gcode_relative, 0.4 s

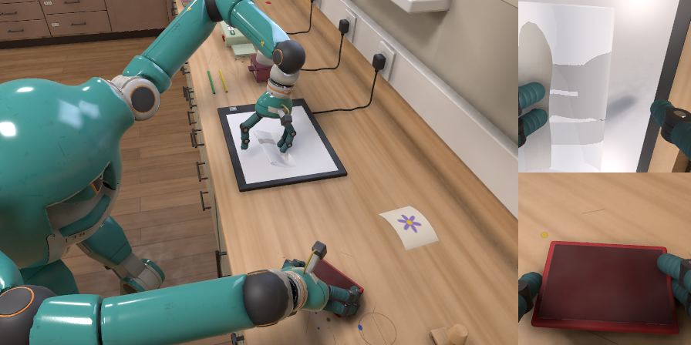R 680 105 19, 15 73 -66, 99 -14 7, 99, tips 0 -60 146, 12 50 147, -12 62 147. L 377 369 40, -15 -21 -97, -63 -73 26, 84, tips 0 47 145, 12 -55 144, -12 -54 143. Camera 796 -317 660, -40 63 -66, 85 53 1

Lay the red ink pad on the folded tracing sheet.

T1 G91 G1 X0.0 Y0.0 Z0.0 A0.0 B0.0 C0.0 S74.9
T1 M100 (thumb) 0.0 12.3 -1.9
T1 M100 (index) 0.0 -9.3 -1.0
T1 M100 (middle) 0.0 -9.9 -0.6
T2 G91 G1 X3.8 Y6.2 Z10.5 A-12.2 B10.4 C-1.1 S83.4
T2 M100 (index) 0.0 5.8 2.4
T2 M100 (middle) 0.0 5.2 2.6
